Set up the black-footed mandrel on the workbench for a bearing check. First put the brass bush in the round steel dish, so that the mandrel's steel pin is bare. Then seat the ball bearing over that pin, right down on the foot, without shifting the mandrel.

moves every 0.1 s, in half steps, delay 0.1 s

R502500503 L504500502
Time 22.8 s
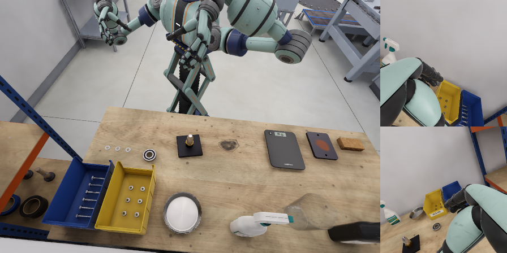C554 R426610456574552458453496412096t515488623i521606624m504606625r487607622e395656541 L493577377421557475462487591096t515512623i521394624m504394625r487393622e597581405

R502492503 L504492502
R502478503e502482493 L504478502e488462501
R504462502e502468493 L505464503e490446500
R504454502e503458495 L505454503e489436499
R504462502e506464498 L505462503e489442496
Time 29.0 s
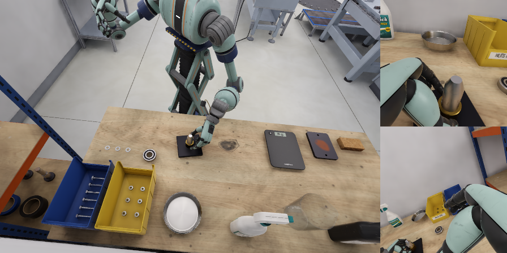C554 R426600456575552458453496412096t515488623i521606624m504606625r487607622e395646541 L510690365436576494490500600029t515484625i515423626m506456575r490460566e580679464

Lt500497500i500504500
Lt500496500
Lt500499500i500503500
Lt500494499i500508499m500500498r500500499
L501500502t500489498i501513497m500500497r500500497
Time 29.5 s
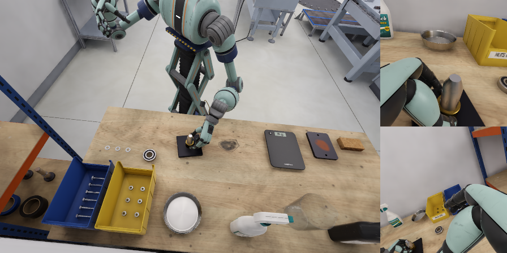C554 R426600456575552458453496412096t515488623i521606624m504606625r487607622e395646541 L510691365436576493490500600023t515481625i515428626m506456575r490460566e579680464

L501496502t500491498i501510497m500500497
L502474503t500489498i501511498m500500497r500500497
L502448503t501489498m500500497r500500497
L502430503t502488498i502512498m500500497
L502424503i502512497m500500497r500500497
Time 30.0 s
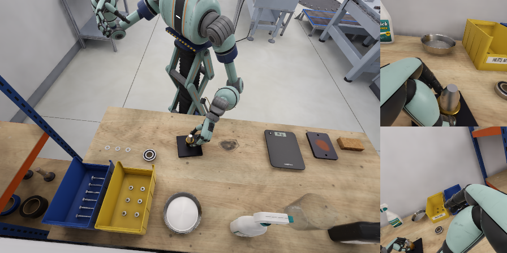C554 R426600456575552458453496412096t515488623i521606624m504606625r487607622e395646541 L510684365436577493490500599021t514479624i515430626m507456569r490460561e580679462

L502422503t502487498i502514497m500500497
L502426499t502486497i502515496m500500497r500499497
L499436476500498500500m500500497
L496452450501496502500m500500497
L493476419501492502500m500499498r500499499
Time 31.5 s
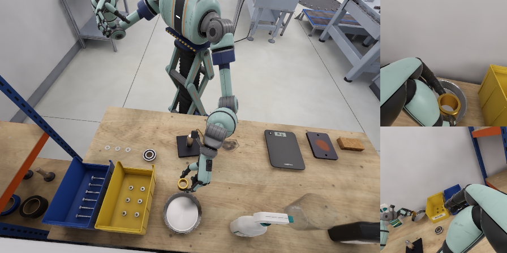C554 R426600456574552458453496412096t515488623i521606624m504606625r487607622e395646541 L503667304438576482470499595021t515479624i516431625m507455563r490458556e560665410

L489542415497490500500
L494550447
L497548480500496500500
L502530499
hold
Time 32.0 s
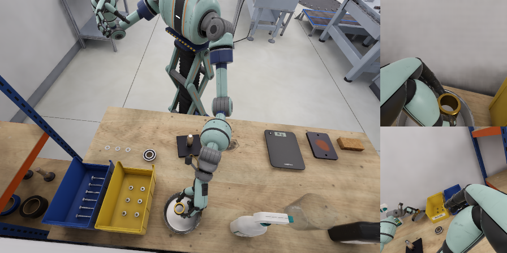C554 R426600456575552458453496412096t515488623i521606624m504606625r487607622e395646541 L500678288440577478465499594021t515479624i516431625m507455563r490458556e550658401

hold
hold
hold
hold
L501498504
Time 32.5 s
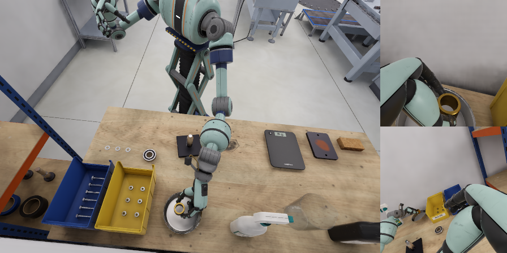C554 R426600456575552458453496412096t515488623i521606624m504606625r487607622e395646541 L501679288440577478465500594021t515479624i516431625m507455563r490458556e550659401

hold
hold
hold
L503520500t503485497r500499499
L504542499
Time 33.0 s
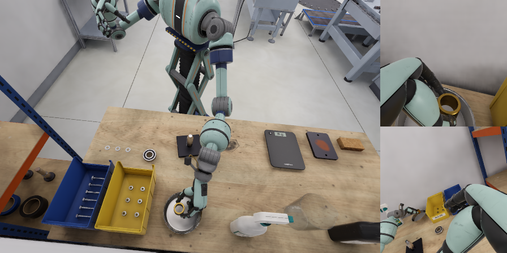C554 R426600456575552458453496412096t515488623i521606624m504606625r487607622e395646541 L500679288440577477465500594021t515479624i516431625m507455563r490458556e550659401

L504550499
L504542499t501489498i501511498
L503532500t500496499i500504499
L504522502t499500500i500499500
Lt500501500
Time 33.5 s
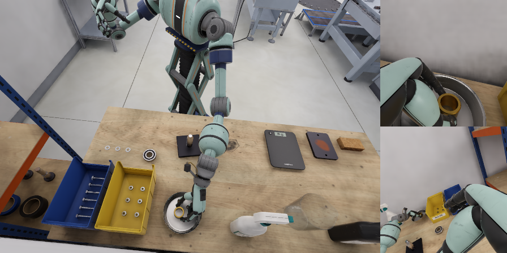C554 R426600456575552458453496412096t515488623i521606624m504606625r487607622e395646541 L501691287440577478465500594022t516480624i515430625m507455563r490457555e548660402

L504502505i500499500
Lt500501500i500499500
Lt500503500i500497500
Lt500507500i500493500m500501503r500501503
Li500493500m500501507r500503506
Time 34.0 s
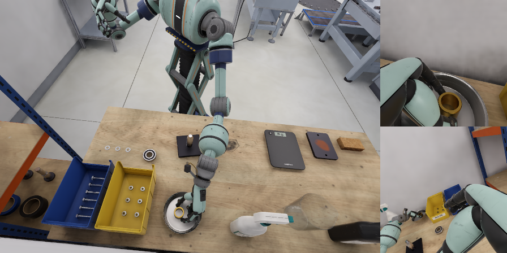C554 R426600456575552458453496412096t515488623i521606624m504606625r487607622e395646541 L501691287440577478465500594027t516483624i515427626m507455563r490457555e548660402

Lt500503500i500495500m500501507r500503507
Lm500500506r500501506
Li500498500m500500504r500500504
Lt500501500i500498500m500500503r500500503
Li500498500
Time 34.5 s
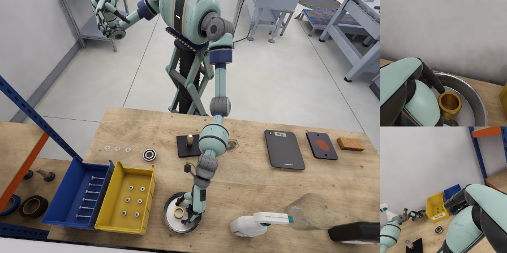C554 R426600456575552458453496412096t515488623i521606624m504606625r487607622e395646541 L501691287440577478465500594034t516487624i515420626m507457573r490460565e548660402

hold
L504488505
L506462505
L510434510t500503500i500498500
L512412521t500506500i500494500
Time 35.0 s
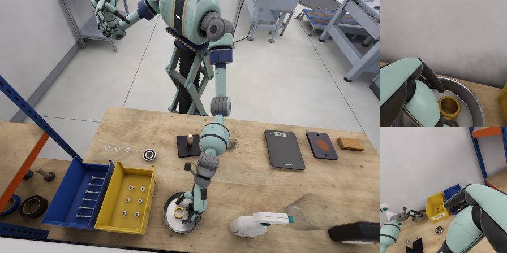C554 R426600456575552458453496412096t515488623i521606624m504606625r487607622e395646541 L501686287440576477465500594035t515488624i515418626m506457574r490460566e549660402

L505418542500498500500t500509500i500491500
L484448571t500510500i500490500e500520520
L463482595502498499500e493538536
L452500604502496499500e482544545
L449508603502496499500
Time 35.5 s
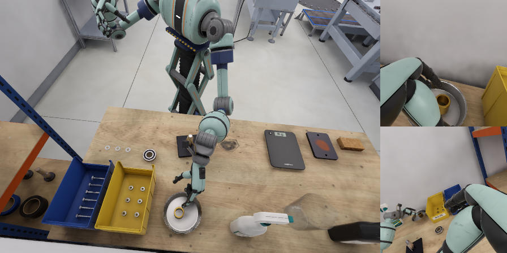C554 R426600456575552458453496412096t515488623i521606624m504606625r487607622e395646541 L497673303441577476463500593053t515500624i515406626m506457574r490460566e553665407

L449510603502498499500
L449510603502498499500
L449508603502496499500
L449510603502496499500
L447510605502498499500e462526545
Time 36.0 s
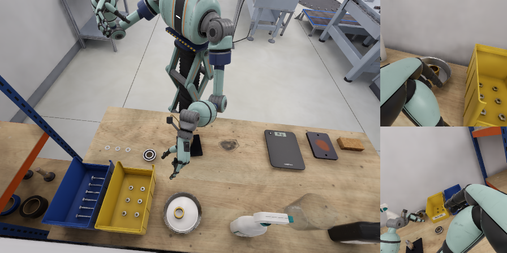C554 R426600456575552458453496412096t515488623i521606624m504606625r487607622e395646541 L484675329443578474459500591054t515501624i515406626m506457574r490460566e549676423

L449516601502498499500e463522544
L453526593502498499500e466520547
L462536578502498499500e470516546
L479542547e480510533
L492538522e487506515
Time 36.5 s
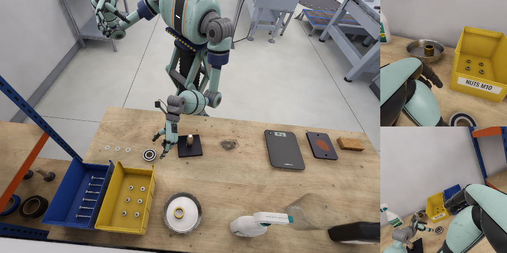C554 R426600456575552458453496412096t515488623i521606624m504606625r487607622e395646541 L472681352444579473457500590054t515501624i515406626m506457574r490460566e544683438

L499522508e487502500
L501506502e485498491
Le485496487
hold
hold
hold
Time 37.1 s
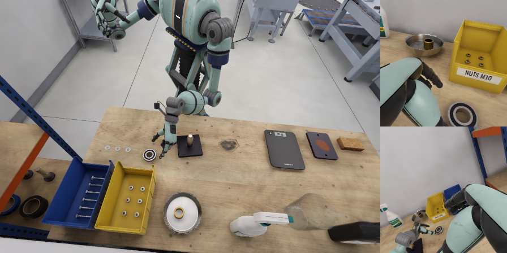C554 R426600456575552458453496412096t515488623i521606624m504606625r487607622e395646541 L471685354444579474457500590054t515501624i515406626m506457574r490460566e544685442

L504498499
hold
hold
hold
L489510499t500498500i500501500
L475522494t500494501i500505501m500500499r500500499e476492476
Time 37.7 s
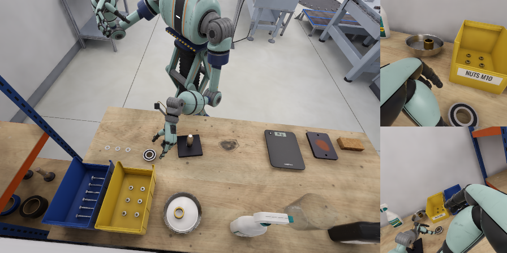C554 R426600456575552458453496412096t515488623i521606624m504606625r487607622e395646541 L471685353444579473457500590054t515501624i515406626m506457574r490460566e544685441

L467528490t500499500i500501500m500500501r500500501e475490471
L469526489t500501500r500500501e478490469
L475526494i500498499e479492476
L486524498t500499500e478494484
L494520499t500495500i500504500e478496492
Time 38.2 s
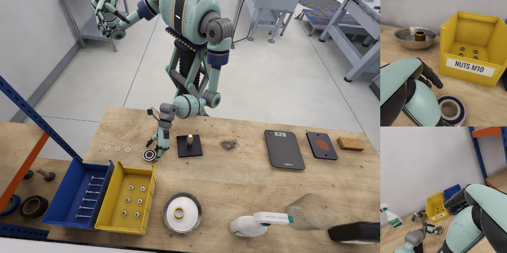C554 R426600456575552458453496412096t515488623i521606624m504606625r487607622e395646541 L463693351444579474457500590052t515499625i515407625m506457575r490460566e543683438

L497518500t500492500i500506500e481498492
L500510500t500496500i500506500e481496489
L501504502t500497500i500505500e481496489
Le481496489
L502498503500498500500t500486499i500514499m500500498r500500498
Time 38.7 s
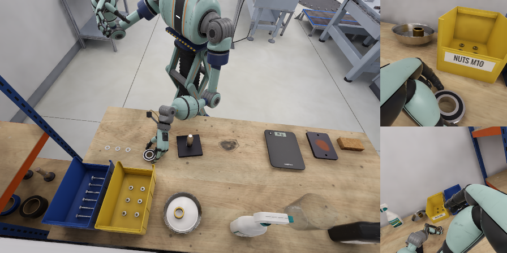C554 R426600456575552458453496412096t515488623i521606624m504606625r487607622e395646541 L462696351444579474457500590041t515492625i515415625m506457575r490460566e542684438

Lt500499500i500501500m499500500r500500499
Lt500499500i500503500
L503498500t501492500i501510500m500500498r500499499
Lt501479498i502522497m501500497r500500497
Lt503466493i504533492m501500497r500500497
Lt503464492i504533491m500500497r500500497
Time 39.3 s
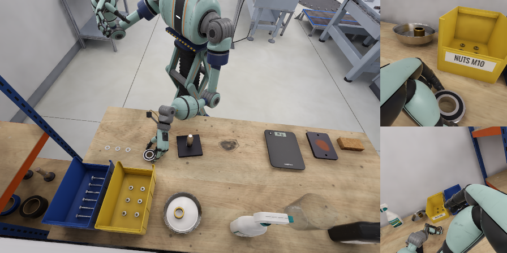C554 R426600456575552458453496412096t515488623i521606624m504606625r487607622e395646541 L462696351445579473456500590037t515490625i515420626m506457572r490459564e542684439

L501494502t503462491i504536490m500500497r500500497
L505472503m500500497
L512444506500498500500m500500497r500499497
L529422511500494500500m500500497e484490477
L545412518500488500500e490492477
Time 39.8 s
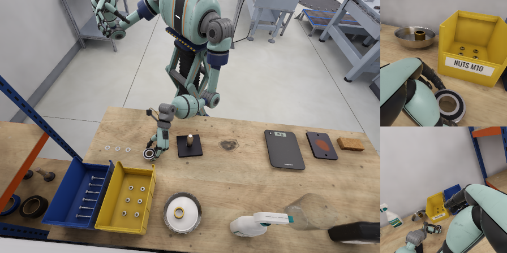C554 R426600456575552458453496412096t515488623i521606624m504606625r487607622e395646541 L463691351445579473456500590035t514488625i518420626m506457567r490459559e541683438

L558410523500486500500t506463491m500500497r500499498
L567414527500482500500
L578428528500478500500
L589446532500474500500m500499499r500499499
L597472536500470500500e514504512
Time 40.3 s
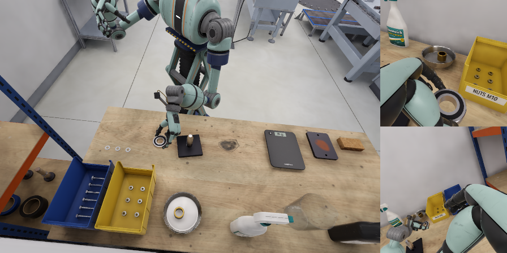C554 R426600456575552458453496412096t515488623i521606624m504606625r487607622e395646541 L478669356449579465443500582035t515488625i518420626m506457564r490458556e542683436

L602490537500466500500e524506522
L601502535500470500500t506463490i501536489e531506529
L594508533500476500500e531506534
L577512527502486499500e531504529
L555512518t503464491i502535490m500499500e523502520
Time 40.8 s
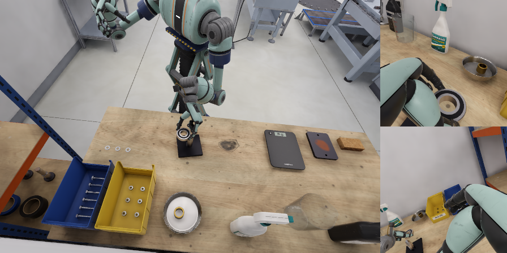C554 R426600456575552458453496412096t515488623i521606624m504606625r487607622e395646541 L504667364459578453425500566036t518488625i517420626m506456563r490457556e552685446

L529506511500498500500t502466492i503534491e506500505
Lt501467493i503532492
Lt500470494i504530493
Lt500471495i503528494
Lt499473495i504527495
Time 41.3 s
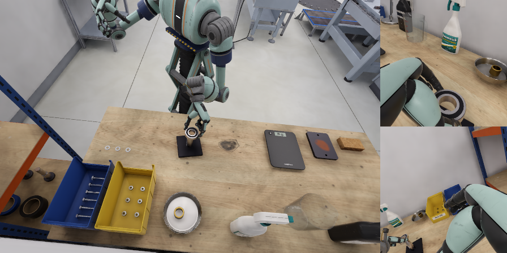C554 R426600456575552458453496412096t515488623i521606624m504606625r487607622e395646541 L510669366460579452423499564036t519488625i514420625m506455563r490457556e557685450

L504498502t499473495i503526495
L502502503498500497500i504526495
L498512504495500494500t501468493i505531492
L497520505495500494500t501466492i505533491
L499526506495500497500t501464491i504535490
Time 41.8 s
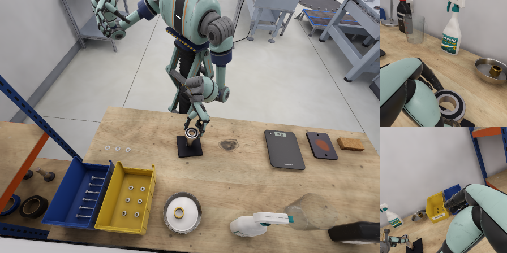C554 R426600456575552458453496412096t515488623i521606624m504606625r487607622e395646541 L510670366462579451423502563036t517489625i515420625m506455563r490457556e558685451

L502526503t501463491i504536490
L504528502500500500500t501464491
L503530500t501465492i504534491e505498494
L504538502t501466492i504533491e515496490
L504544502t500467493i504531492e518494491
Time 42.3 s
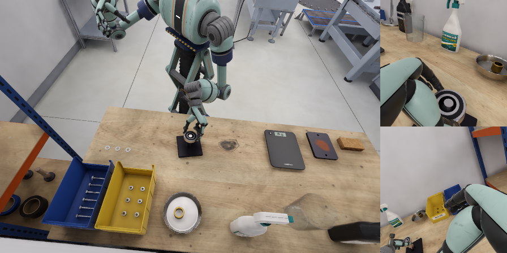C554 R426600456575552458453496412096t515488623i521606624m504606625r487607622e395646541 L509677366463578450423505563036t517489625i515420625m506455563r490457556e562685456

L505548503t499469494i504530493e515496493
L505544503e506498498
L505540503e497502500
L505534503t499469494e490502497
L505528503e489504496
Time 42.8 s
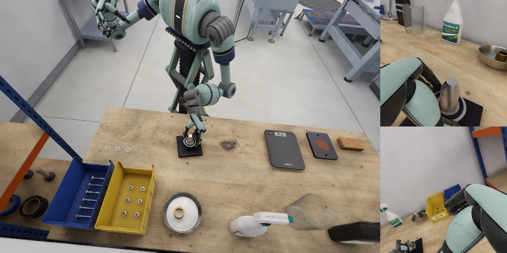C554 R426600456575552458453496412096t515488623i521606624m504606625r487607622e395646541 L509689366463578450423505563037t517489625i515420625m506455563r490457556e568684459

L505518503
Lt499467493
Lt499466493i504531492
Lt499466492i505532491
hold
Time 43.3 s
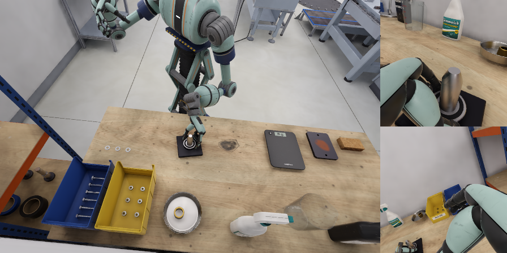C554 R426600456575552458453496412096t515488623i521606624m504606625r487607622e395646541 L509693366463578450423505564036t517489625i514420625m506455563r490457556e569684461

L504502502t499482498i501517498
L504502502t500499500i498500500
Lt500501500i498499500
hold
Lt499500500i499500500
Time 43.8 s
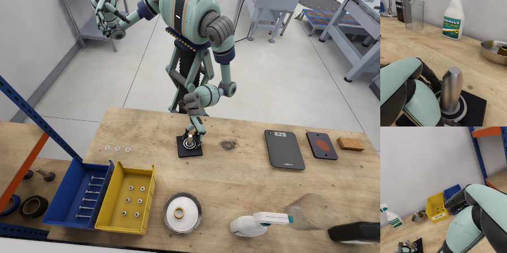C554 R426600456575552458453496412096t515488623i521606624m504606625r487607622e395646541 L510693366463578450423504563039t518491625i515419626m506455563r490457556e569684461

Lt499500500i500499500
Lt498504500i500495500m500500501
Lt497506500i500492500m500501505r500502505
Lt495505500i500495500m500500506r500503506
Lm500500506r500502507
L506490508t495506499i501497500m500501505r500501505
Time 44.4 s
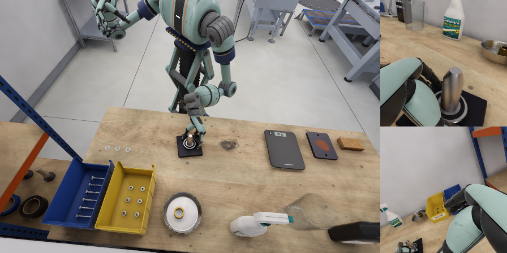C554 R426600456575552458453496412096t515488623i521606624m504606625r487607622e395646541 L510693366463578450423505563047t518496625i515412626m506455568r490460561e569684461

L514470522t494510499i500493500m500501504r500500504
L522448531t498510499i500490500m500501503
L526436536t501506500i500492500e498500484
L518426519m500500501e484502460
L501416492t502500501e455508423
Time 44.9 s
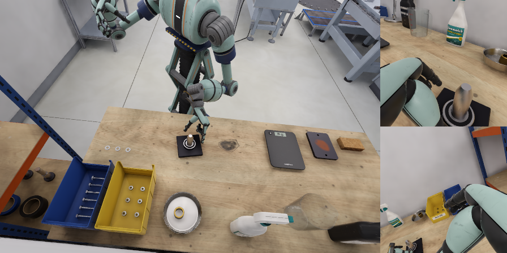C554 R426600456575552458453496412096t515488623i521606624m504606625r487607622e395646541 L514682372464579450423505563064t514507624i515400625m506457574r490460566e571683463

L488410469e430506395
L484410460e420502388
L486418465e409498409
L494436479e408500440
L498458491e429500464
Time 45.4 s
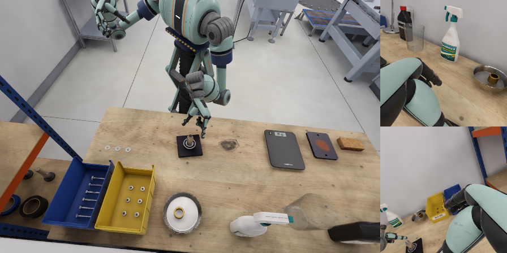C554 R426600456575552458453496412096t515488623i521606624m504606625r487607622e395646541 L511660364464579450423505563064t515507625i515400626m506456574r490460566e558683443

hold
hold
hold
L503500500
hold
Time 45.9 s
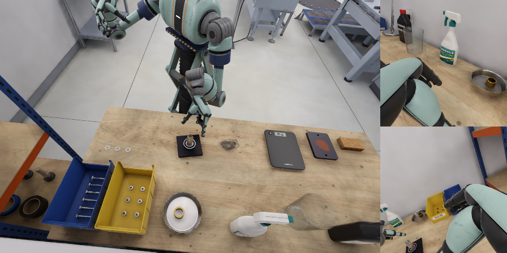C554 R426600456574552458453496412096t515488623i521606624m504606625r487607622e395646541 L510656363464579450423505563064t515507625i515400626m506456574r490460566e551684440

hold
hold
hold
hold
hold
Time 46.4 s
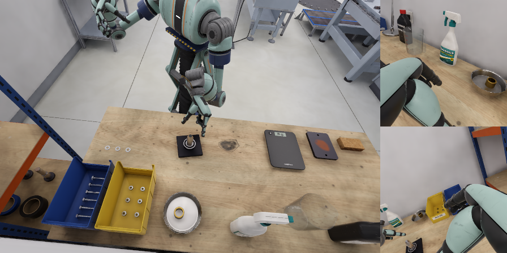C554 R426600456575552458453496412096t515488623i521606624m504606625r487607622e395646541 L510656363464578450423505563064t515507625i515400626m506456574r490460566e551684440

hold
hold
hold
hold
hold
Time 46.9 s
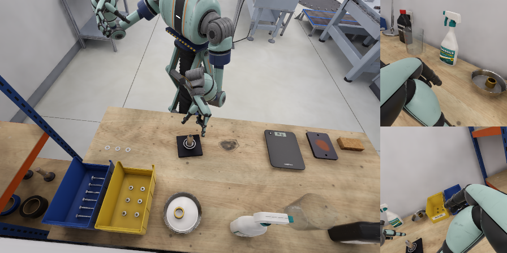C554 R426600456575552458453496412096t515488623i521606624m504606625r487607622e395646541 L510656363464578450423505563064t515507625i515400626m506456574r490460566e551684440

done
